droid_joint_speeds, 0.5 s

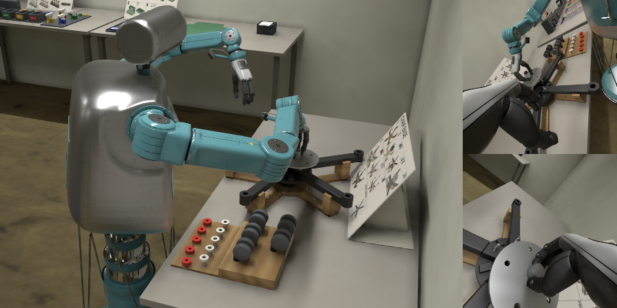R joints 83 11 -76 81 55 -66 30, 576 47 157, -1 0 -100, 78 63 -1, 22, tips 15 28 124, 24 64 125, 6 65 125. L joints 92 73 -73 93 118 -78 -56, 474 350 244, 0 0 -100, -26 97 0, 55, tips 15 -12 125, 24 -82 126, 6 -82 126. Torso joints 263. Base. Camera -55 -1386 941, 24 86 -46, 96 -26 2

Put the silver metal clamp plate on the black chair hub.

[-0.01, -0.30, -0.07, -0.31, -0.08, 0.10, 0.02, 0.93, 0.000, 0.000, 0.000, 0.000, 0.000, 0.000, 0.000, 0.000, 0.000, 0.00, 0.00, 0.00, 0.00, 0.00, 0.00, 0.00, 0.43, 0.000, 0.000, 0.000, 0.000, 0.000, 0.000, 0.000, 0.000, 0.000, 0.000, 0.000, 0.000, 0.000]
